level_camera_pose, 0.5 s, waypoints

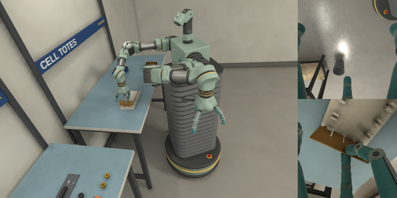R -302 865 1176, 1 100 0, 98 0 -21, 51, tips 0 -87 145, 5 2 144, -8 2 145. L 171 632 638, 0 100 0, -24 0 97, 142, tips 0 82 147, 71 -41 147, -71 -41 147. Base. Camera 934, -8 59 80, 99 14 0
R424716544501600500598500479051t500500500i500500500m500500500 L543658410500600500476500597142t500500500i500500500m500500500 B500500500

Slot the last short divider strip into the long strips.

R425698547501600500598500479048i489500494m509499496
